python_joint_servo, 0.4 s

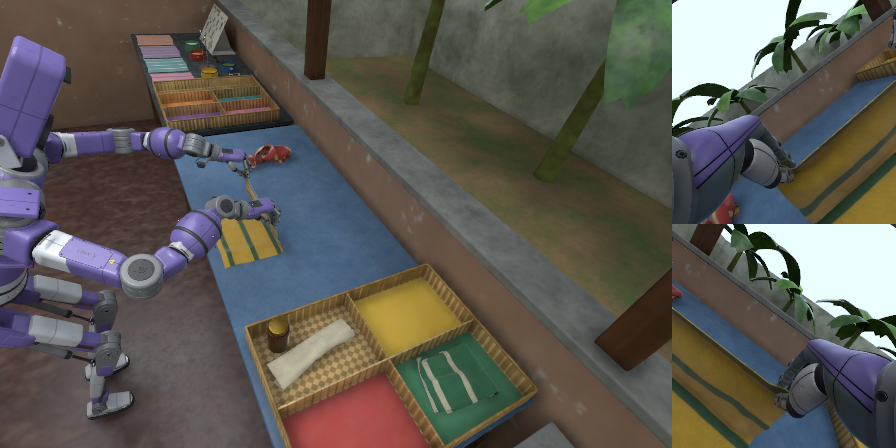R joints 98 39 -66 84 33 -47 45, 729 -156 164, 42 7 -91, 89 15 42, 0, tips 16 39 123, 22 54 125, 4 54 124, -13 50 121. L joints 97 35 -63 84 30 -49 44, 730 131 165, 42 -7 -91, -89 17 -42, 0, tips 15 -40 125, 24 -51 126, 4 -50 126, -13 -47 121. Torso joints 373. Base. Camera 406 -1084 1025, 41 63 -66, 89 -45 11
right.servo_j([1.716, 0.674, -1.151, 1.471, 0.569, -0.815, 0.788])
right.gripper.move(0.000)
right.move_thumb(0.016, 0.039, 0.123)
right.move_index(0.022, 0.054, 0.125)
right.move_middle(0.004, 0.054, 0.124)
right.move_ring(-0.013, 0.050, 0.121)
left.servo_j([1.690, 0.609, -1.102, 1.463, 0.532, -0.857, 0.766])
left.gripper.move(0.000)
left.move_thumb(0.015, -0.040, 0.125)
left.move_index(0.024, -0.051, 0.126)
left.move_middle(0.004, -0.050, 0.126)
left.move_ring(-0.013, -0.047, 0.121)
torso.move(0.373)
base.move(0.000, 0.000, 0.000)

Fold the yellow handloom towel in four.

right.servo_j([1.537, 0.793, -1.090, 1.738, 0.309, -0.816, 0.983])
right.move_thumb(0.017, 0.052, 0.118)
right.move_index(0.020, 0.044, 0.121)
right.move_middle(0.004, 0.052, 0.123)
right.move_ring(-0.013, 0.051, 0.121)
left.servo_j([1.532, 0.725, -1.072, 1.730, 0.291, -0.868, 0.966])
left.move_thumb(0.017, -0.059, 0.118)
left.move_index(0.020, -0.038, 0.121)
left.move_middle(0.005, -0.043, 0.123)
